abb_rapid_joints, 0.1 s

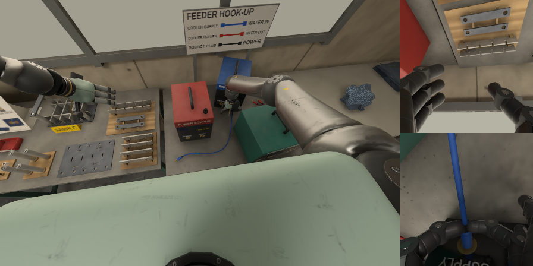R joints 69 17 -119 38 -53 -4 53, 645 -327 51, 12 -26 -96, 38 90 -20, 2, tips 0 -12 130, 23 76 146, 0 8 132, -23 76 146. L joints 114 73 -114 119 -59 -10 29, 563 338 402, 48 -13 -87, 25 97 0, 59, tips 0 39 145, 23 -38 147, 0 -38 146, -23 -38 147. Torso joints 938. Base. Camera 119 -9 843, 44 -7 -90, -15 -99 0
T_ROB_R: MoveAbsJ [69.0,16.5,-119.2,38.1,-53.1,-4.0,52.7], vmax, fine, tool0;
T_ROB_R: g_MoveTo 1.8;
T_ROB_R: Set_thumb [0.0,-11.7,129.6];
T_ROB_R: Set_index [23.0,75.9,145.6];
T_ROB_R: Set_middle [0.0,7.8,131.6];
T_ROB_R: Set_ring [-23.0,76.2,145.8];
T_ROB_L: MoveAbsJ [114.1,73.1,-114.3,119.0,-59.3,-9.6,29.0], vmax, fine, tool0;
T_ROB_L: g_MoveTo 59.4;
T_ROB_L: Set_thumb [0.0,39.1,145.0];
T_ROB_L: Set_index [23.0,-38.3,146.6];
T_ROB_L: Set_middle [0.0,-38.0,146.4];
T_ROB_L: Set_ring [-23.0,-37.6,146.8];
Set_torso [938.1];
Set_base [0.0,0.0,0.0];

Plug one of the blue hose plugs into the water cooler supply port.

T_ROB_R: MoveAbsJ [68.8,16.3,-119.3,37.8,-53.1,-3.9,52.7], vmax, fine, tool0;
T_ROB_R: g_MoveTo 0.7;
T_ROB_R: Set_thumb [0.0,-16.7,128.2];
T_ROB_R: Set_index [23.0,93.3,136.4];
T_ROB_R: Set_middle [0.0,12.8,128.6];
T_ROB_R: Set_ring [-23.0,93.2,136.7];
T_ROB_L: g_MoveTo 59.8;
T_ROB_L: Set_thumb [0.0,39.1,144.8];
T_ROB_L: Set_index [23.0,-38.0,146.6];
T_ROB_L: Set_middle [0.0,-37.7,146.1];
T_ROB_L: Set_ring [-23.0,-37.8,146.8];
Set_base [0.1,-0.1,0.0];
